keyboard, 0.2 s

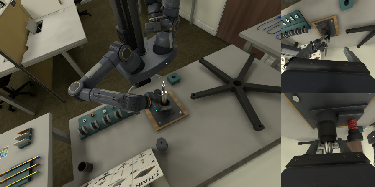R 25 629 377, 72 62 31, -40 0 91, 68. L 21 412 574, 1 85 -52, 100 0 3, 110. Base. Camera 1426, -15 80 58, 98 18 0

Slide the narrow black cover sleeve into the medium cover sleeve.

R> a11 r7 s5 L> x1
